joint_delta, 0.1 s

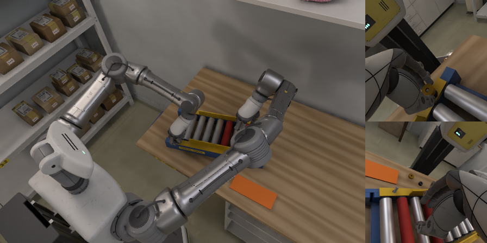R joints 94 44 -111 41 -39 110 29, 666 -265 157, 0 0 -100, -94 34 0, 36, tips 14 24 134, 25 77 135, 7 76 135, -11 43 71. L joints 102 27 -92 95 138 -86 -115, 485 -13 95, 0 0 -100, 98 -22 0, 19, tips 16 -33 134, 26 -67 135, 7 -67 135, -11 -47 60. Torso joints 633. Base. Camera 59 -505 1103, 41 43 -80, 59 -80 -12

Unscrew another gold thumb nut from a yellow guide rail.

R502500500499500503500501t500499500i500500500m500499500r500500499 L500547489520541600622485t503471489i498515495m498514493r500500500 T496 B500500500
